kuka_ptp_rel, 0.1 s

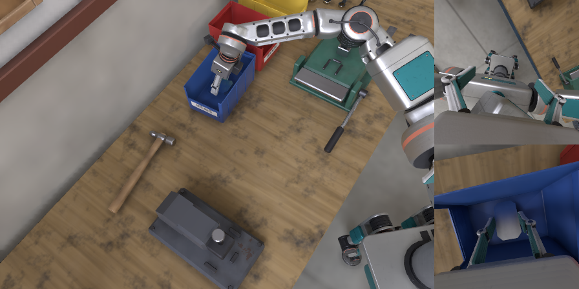R joints -26 124 29 65 -93 84 12, 667 -687 49, 20 -17 -96, -64 -77 0, 60. L joints 170 2 -85 65 -98 157 -167, 342 -14 423, 0 0 -100, 0 -100 0, 144. Torso joints 158. Camera 716 102 1062, 0 -48 -88, -99 15 -8

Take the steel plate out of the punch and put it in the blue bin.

R: PTP_REL {A1 0.12, A2 -0.04, A3 -0.12, A4 0.21, A5 0.01, A6 -0.13, A7 0.17}
R: GRIP(49.5)
L: PTP_REL {A1 0.02, A2 0.11, A3 0.08, A4 0.12, A5 0.01, A6 -0.02, A7 0.09}
